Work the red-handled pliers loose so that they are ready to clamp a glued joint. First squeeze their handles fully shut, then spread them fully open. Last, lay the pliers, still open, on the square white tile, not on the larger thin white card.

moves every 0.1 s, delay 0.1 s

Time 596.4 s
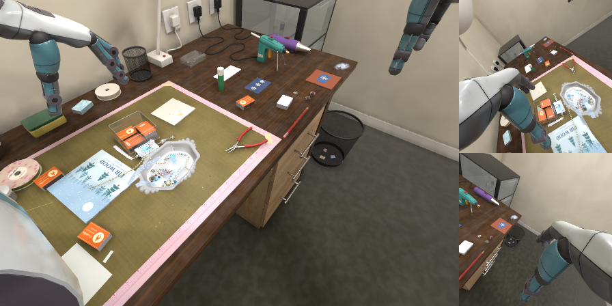C548 R589556369500600500561500579119t521487652i530630654m506630655e607573265 L429568351500600499439499421119t521513652i530370654m506370654e344588281

hold
R493503500500497500500t500503501i500497501m500496500e505497497 L493500499
R482507501500492500500t500507501i500493501m500493500e511492493 L482499498
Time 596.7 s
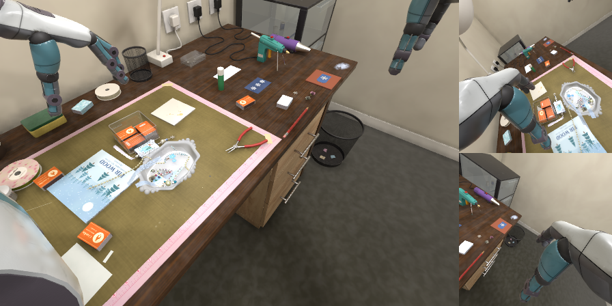C548 R589556369500600500561500579119t521487652i530630654m506630655e607573265 L429568350500600499439499421119t521513652i530370654m506370654e344588281

R469511501500486500500t500510501i500490501m500490500e517486489 L469499497
R460513501500482500500t500506500i500490500m500490500e520480488 L458499496e495507471
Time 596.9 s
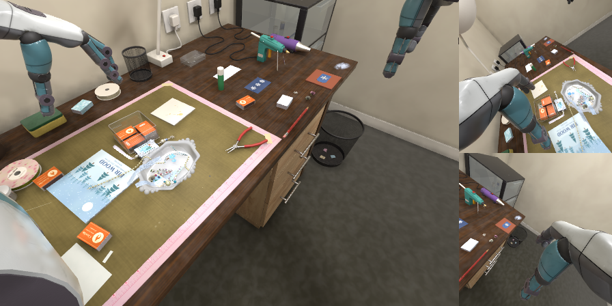C548 R584558369500600500556500583113t521492653i530624655m506625654e609572264 L424568350500600499439499421119t521513652i530370654m506370654e344590279

R456516500500480501500t500505500i500497500m500495500e518480489 L454499496e491501466
R455516500500479501500t500501500m500499500e508491495 L456498495e491497468
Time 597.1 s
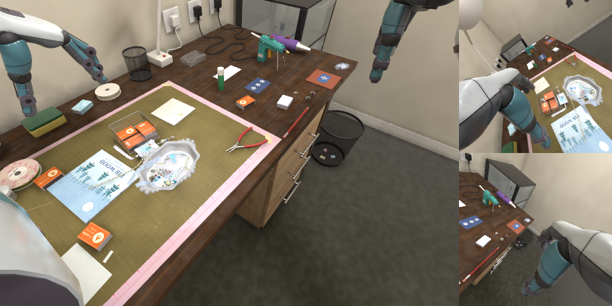C548 R576561370501600500544500590102t521496653i530618655m506619654e613568262 L416568349500600500439500421119t521514652i530370654m506370654e343592274

R455516501500479502500t500512501i500495501m500497500e498505501 L465498496e491493471
R454517502500479502500t500502500i500499500m500498500e494509504 L474500498e491491478
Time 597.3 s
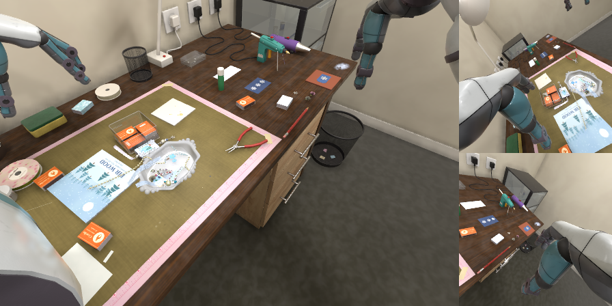C548 R567564370501600500531500595101t522497653i530619655m506618654e615565261 L407567348500600500439500421119t521514652i530370654m506370654e342592268

R454517502500479501500t500505501i500499500e498499502 L484500499e495494488
R455517501500479501500t500496499i500501499e498498503 Le499498496
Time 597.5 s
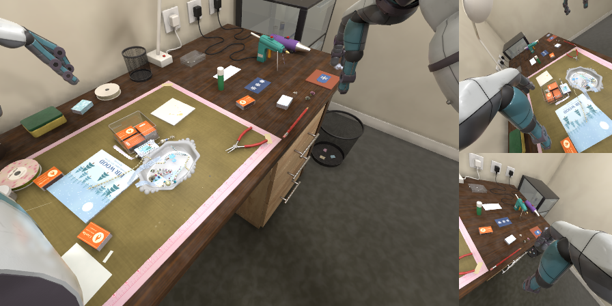C548 R558567370501600499517500599093t521503654i530616655m506616654e614567262 L403567348500600499439500421119t521514652i530370654m506370654e340590262

R456517501501480501500e493504505
R456520501500480502500
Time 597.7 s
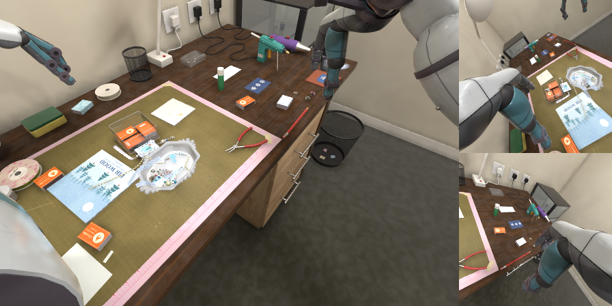C548 R549571370501600499503501600095t521501654i530616655m506616654e613566262 L402567347500600499439500421119t521514652i530370654m506370654e340590261

R457521502500479501500t500499500 L500500501
R458524502500479501500
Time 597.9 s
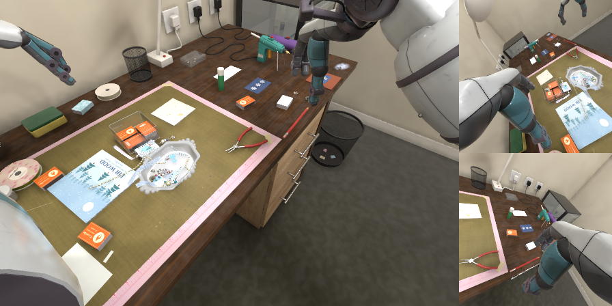C548 R541575370501600500489501599096t521500653i530616655m506616654e611568264 L402567348500600499439499421119t521514652i530370654m506370654e340590261

R460527501500479501500
R464530500500480501500
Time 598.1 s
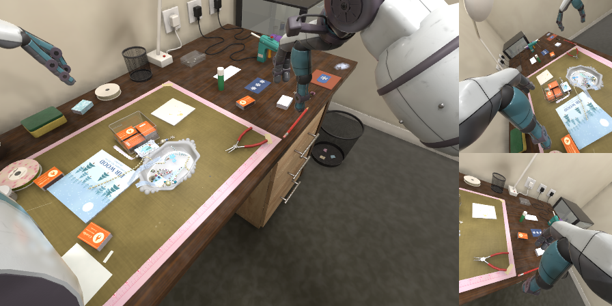C548 R532580371501600500474501597096t521499653i530616655m506616654e608571266 L402567348500600499439499421119t521514652i530370654m506370654e340590261

R468535500500480501500
R473538501501480501500
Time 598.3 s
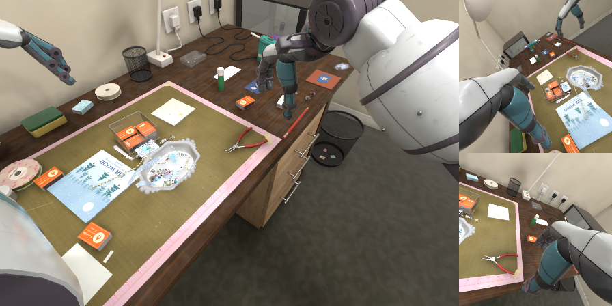C548 R525586371501600499461501592096t521500653i530616655m506616654e605574267 L402567348500600499439499421119t521514652i530370654m506370654e340590261

R478541501500483501500e491520498
R485542501500487501500
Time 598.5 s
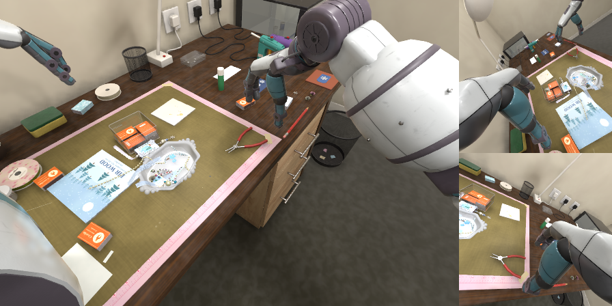C548 R520594371501600500448500586096t521500653i530616655m506616654e602579267 L402567348500600499439499421119t521514652i530370654m506370654e340590261

R492539500500492500500
R496532499
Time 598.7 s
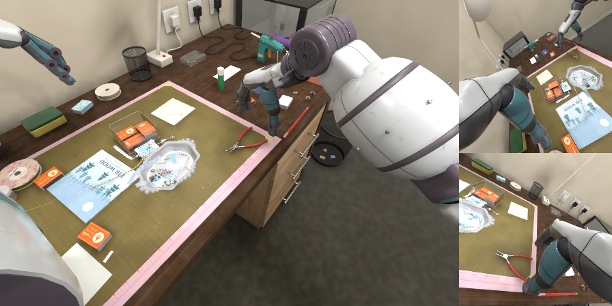C548 R517602371500600500442501581096t521500653i530616655m506616654e601582267 L401567348500600499439499421119t521514652i530370654m506370654e340590261

R499519500
R500509500
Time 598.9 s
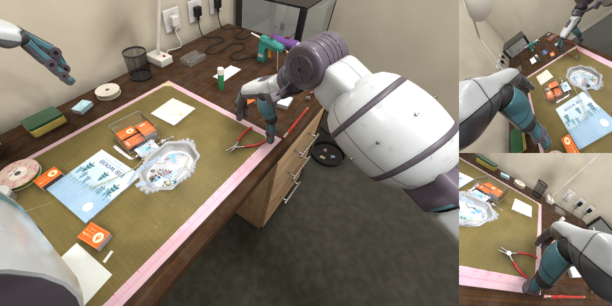C548 R517608371501600500440501580096t521500653i530616655m506616654e600586265 L401567348500600499439499421119t521514652i530370654m506370654e340590261

hold
hold
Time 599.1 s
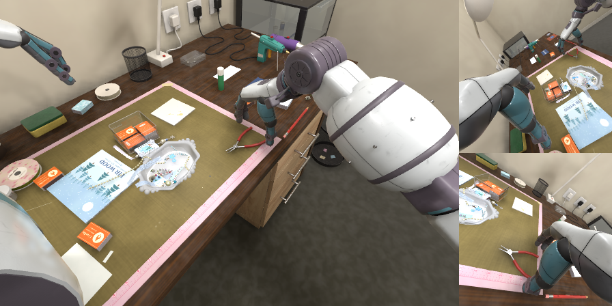C548 R517609371501600500441500580096t521500653i530616655m506616654e599587265 L401567348500600499439499421119t521514652i530370654m506370654e340590261

hold
Rt500502500i500499500m500498500
R499502499t500504500i500497500m500499500
R498504499t500502500i500499500m500499500
R498505499500500501500
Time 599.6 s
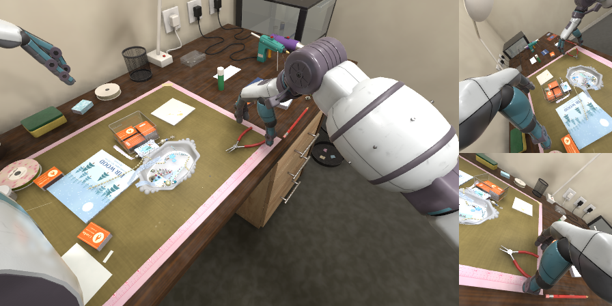C548 R517610371500600500441500580094t522501653i530615654m506615654e599587265 L402567348500600499439499421119t521514652i530370654m506370654e340590261

R499505500t500499500
R500505499
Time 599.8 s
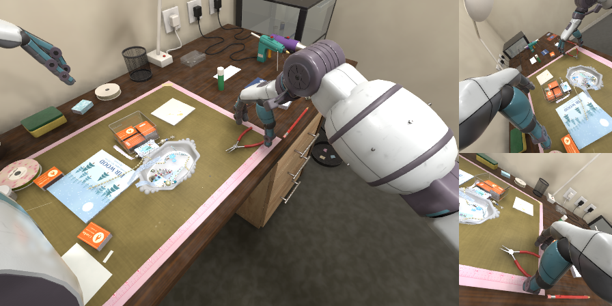C548 R516611371500600500441500580092t522502653i530614655m506615654e599588265 L402567348500600499439499421119t521514652i530370654m506370654e340590261

R499505499
R499505500
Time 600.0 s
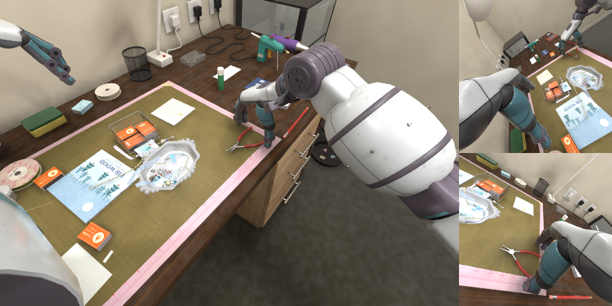C548 R516612370500600500441500580093t522502653i530615655m506615654e599589264 L402567348500600499439499421119t521514652i530370654m506370654e340590261

R500506500500501500500
R500506500
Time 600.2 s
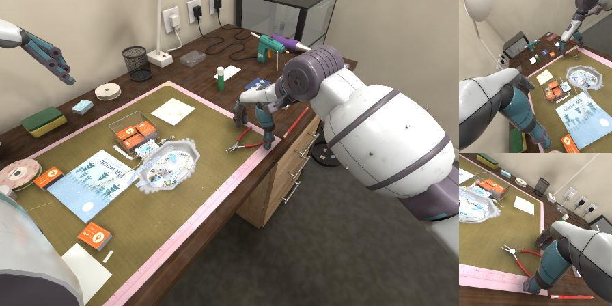C548 R516613370500600500441500580093t522502653i530615655m506615654e599589264 L401567348500600499439499421119t521514652i530370654m506370654e340590261

R500505500
R500500500
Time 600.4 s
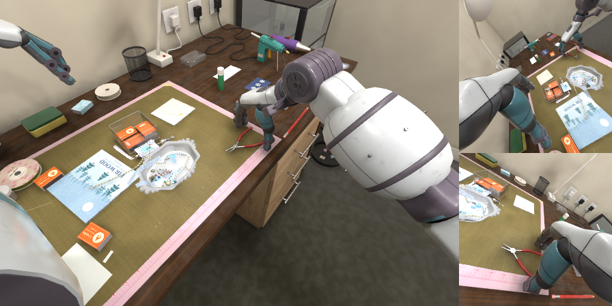C548 R516614370500600500441500581093t522502653i530615655m506615654e599590263 L402567348500600499439499421119t521514652i530370654m506370654e340590261

hold
hold
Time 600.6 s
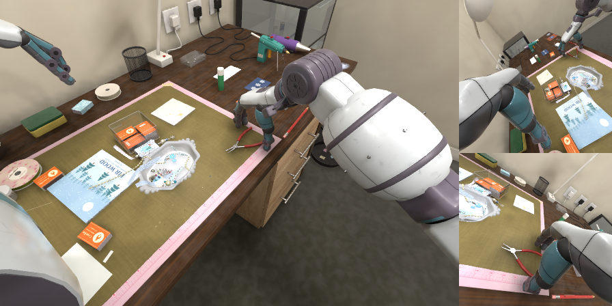C548 R516614371499600500441499581093t522502653i530615655m506615654e599590263 L401567348500600499439499421119t521514652i530370654m506370654e340590261

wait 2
Rm500499500
Rt500501500i500498500m500498500
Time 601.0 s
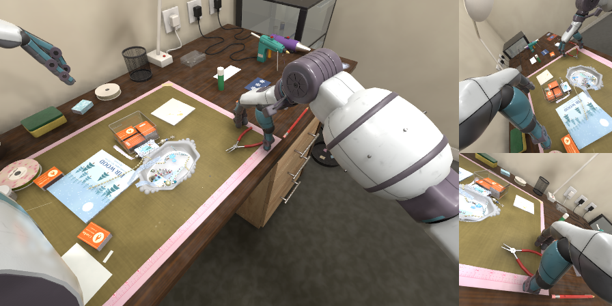C548 R516614371500600500441500581093t522502653i530615655m506615654e599590263 L402567348500600499439499421119t521514652i530370654m506370654e340590261

Rt500505500i500495500m500495500
R500499500t500508500i500491500m500492500
Rt500511500i500490500m500490500
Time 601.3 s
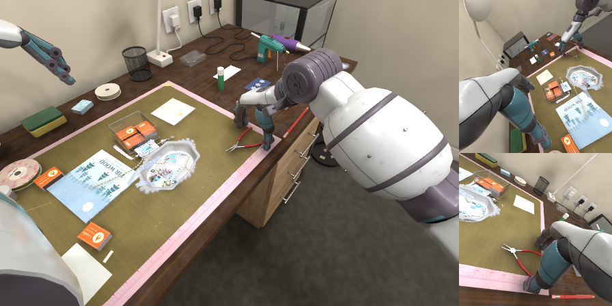C548 R516614370500600500441500581087t522504653i530611655m506612654e599590263 L402567348500600499439499421119t521514652i530370654m506370654e340590261

Rt500511500i500489500m500489500
Rt500511500i500489500m500489500
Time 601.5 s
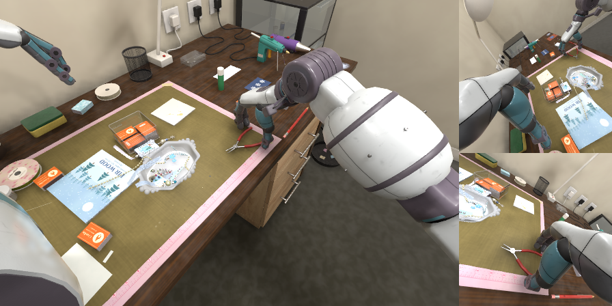C548 R516614370500600500441500581074t522511653i530605655m506606654e599590264 L402567348500600499439499421119t521514652i530370654m506370654e340590261

Rt500510500i500489500m500489500
Rt500509500i500490500m500489500
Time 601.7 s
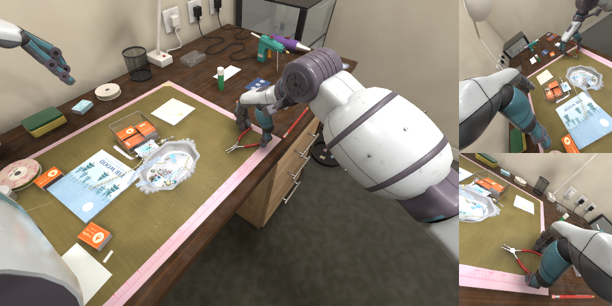C548 R516614370500600500441500581061t522517653i530598655m506599654e599590264 L402567348500600499439499421119t521514652i530370654m506370654e340590261

Rt500508500i500495500m500495500
Rt500502500i500496500m500496500
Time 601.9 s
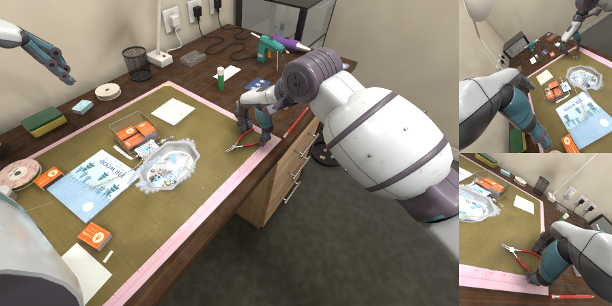C548 R516614370500600500441500581049t522522653i530592655m506592654e599590264 L402567348500600499439499421119t521514652i530370654m506370654e340590261

Rt500503500
Rt500500499m500499500
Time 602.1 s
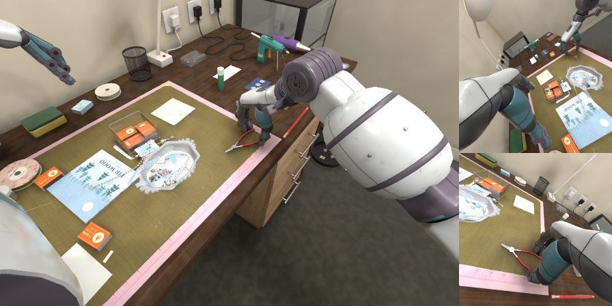C548 R516613370500600500441500581046t522524653i530590655m506591654e599590264 L402567348500600499439499421119t521514652i530370654m506370654e340590261

Rt500505499i500496499m500498499
Rt500505499m500497499
R500499500m500498500
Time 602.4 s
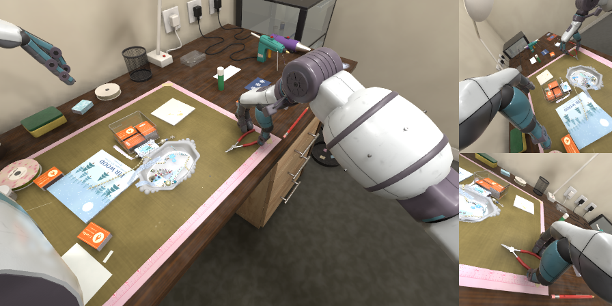C548 R516613370500600500441500581042t522526653i530588654m506589654e599590264 L402567348500600499439499421119t521514652i530370654m506370654e340590261

R500498500t500501500i500501500m500501500
R500496500t500497501i500504501m500503501
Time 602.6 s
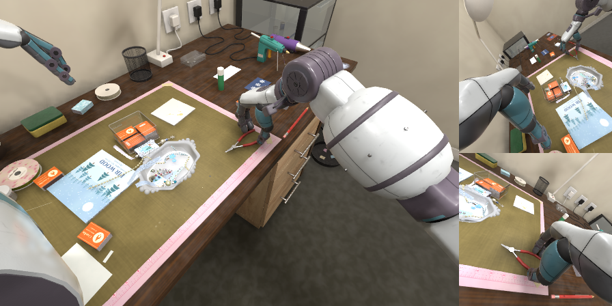C548 R516613370500600500441500581039t522528652i530587654m506588654e599590264 L402567348500600499439499421119t521514652i530370654m506370654e340590261

R500495500t500496501i500505501m500504501
R500493500t500501500i500498500m500497500
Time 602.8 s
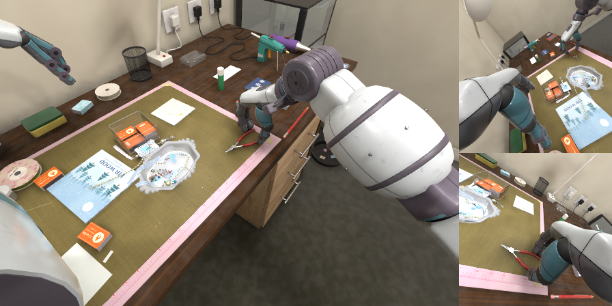C548 R516612370500600500441500581043t522526653i530590654m506590654e599589264 L402567348500600499439499421119t521514652i530370654m506370654e340590261

R500494500t500506500i500495500m500495500
R500495500t500506500
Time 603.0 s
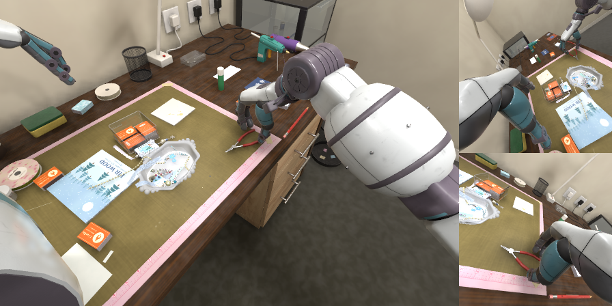C548 R516611370500600500441500581043t522526653i530589654m506589654e599589264 L402567348500600499439499421119t521514652i530370654m506370654e340590261

R500496500t500504500i500496500m500495500
R500497500t500504500i500495500m500495500
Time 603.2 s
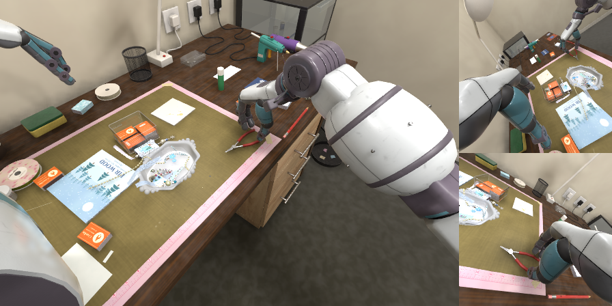C548 R516610370500600500441500581035t522531653i530586655m506586654e599588264 L402567348500600499439499421119t521514652i530370654m506370654e340590261

R499498499i500495500m500495500
R499499499t500504500i500495500m500495500
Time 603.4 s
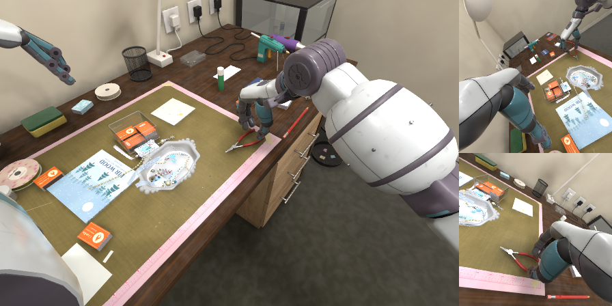C548 R516610370500600500441500581030t522532653i530583655m506583654e599588264 L401567348500600499439499421119t521514652i530370654m506370654e340590261

R499499499t500504500i500495500m500495500
Rt500504500i500495500m500495500
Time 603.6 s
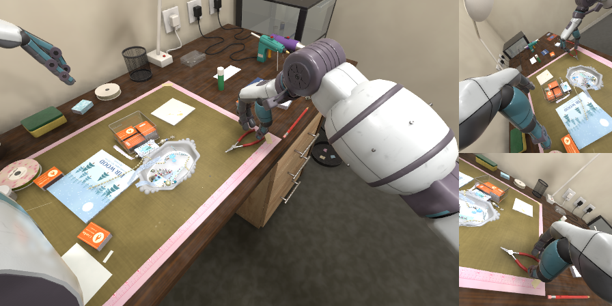C548 R515609370500600500441500581025t522534653i530580655m506580654e599588264 L402567348500600499439499421119t521514652i530370654m506370654e340590261

Rt499504500i500495500m500495500
R499500499t499504500i500495500m500495500
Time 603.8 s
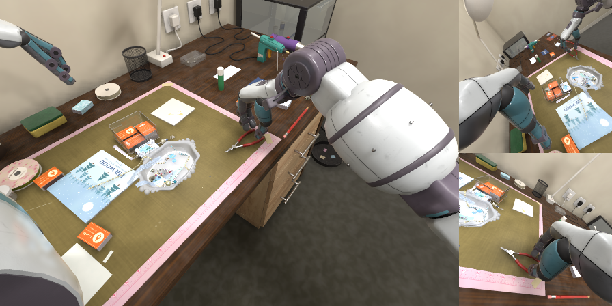C548 R515609370500600500441500581020t522537653i530577655m506577655e599588264 L402567348500600499439499421119t521514652i530370654m506370654e340590261

Rt500504500i500495500m500495500
R499501499t500505500i500495500m500495500
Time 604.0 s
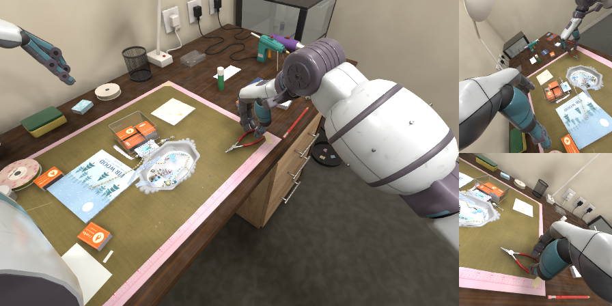C548 R515609370500600500441500581014t521539653i530574655m506574655e599588264 L402567348500600499439499421119t521514652i530370654m506370654e340590261

Rt500505500i500495500m500495500
R500502500t500505500i500494500m500495500
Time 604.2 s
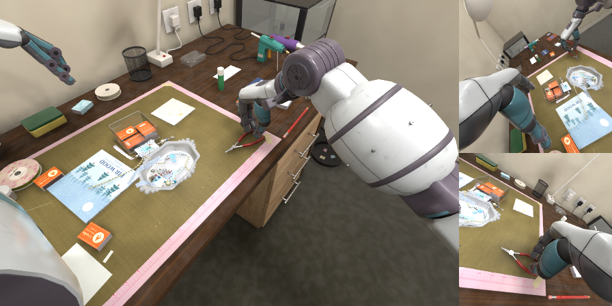C548 R515609370500600500441500581008t521542653i530571655m506570655e599588264 L402567348500600499439499421119t521514652i530370654m506370654e340590261

R500503500t500505500i500494500m500495500
R500504500t500505500m500496500
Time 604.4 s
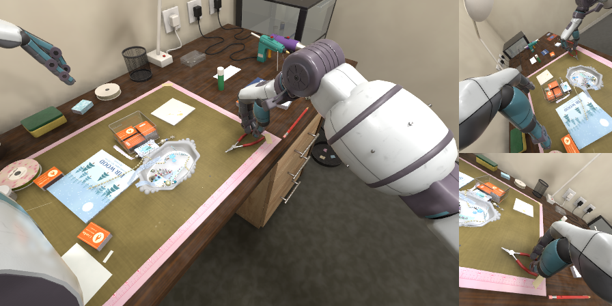C548 R515610370500600500441500581002t522545653i530568655m506567655e599588264 L402567348500600499439499421119t521514652i530370654m506370654e340590261

R500504500t500505500
R500504500t500503500
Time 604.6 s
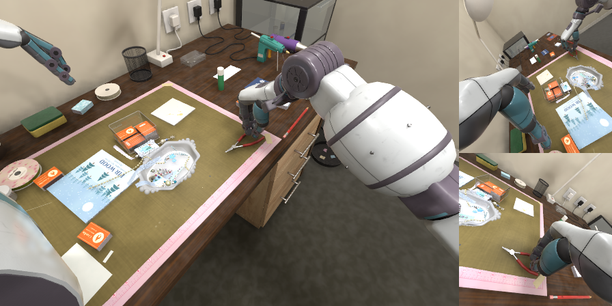C548 R515611370500600500441500581000t522548653i530565655m506565655e599589264 L402567348500600499439499421119t521514652i530370654m506370654e340590261

R500505499t501508497i500494497m500497498
R500505500t502519492i499486494m500494496
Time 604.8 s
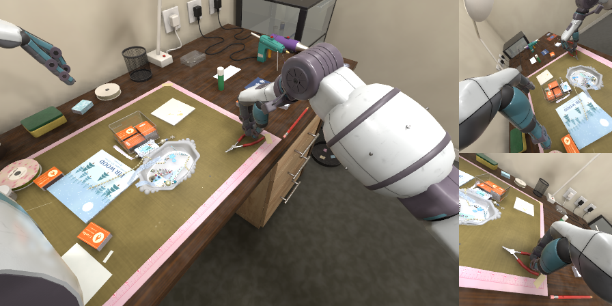C548 R515611370500600500441500581000t522549654i530565655m506564655e599589264 L402567348500600499439499421119t521514652i530370654m506370654e340590261

R500505500t504532486i499478490m501490495
R500504500t505534484i499476489m501490495
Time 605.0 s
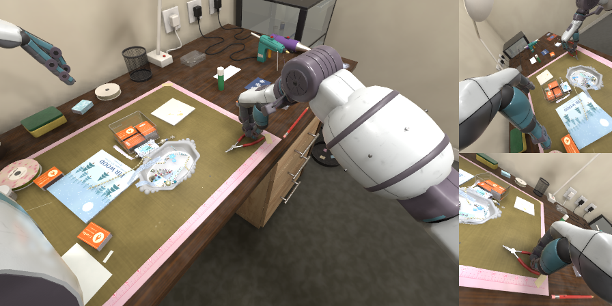C548 R515612370500600500441500581000t521552652i529564654m506561653e599590264 L402567348500600499439499421119t521514652i530370654m506370654e340590261

R500503500i499476488
hold
